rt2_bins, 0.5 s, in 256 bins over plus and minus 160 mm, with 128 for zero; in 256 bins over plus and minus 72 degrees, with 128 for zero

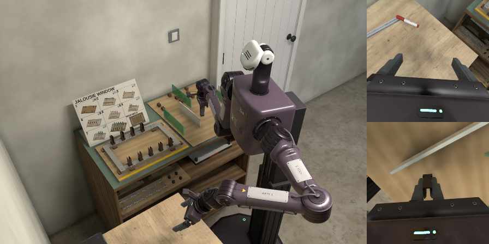R 113 -592 82, 0 0 -100, -3 -100 0, 15. L 473 274 265, 56 -32 -77, -50 -87 0, 110. Base. Camera 649 1083 1425, -18 -75 -63, -97 25 -2

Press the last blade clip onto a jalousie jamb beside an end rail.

0 163 112 162 108 119 111 255 128 128 128 128 128 128 0 128 128 128
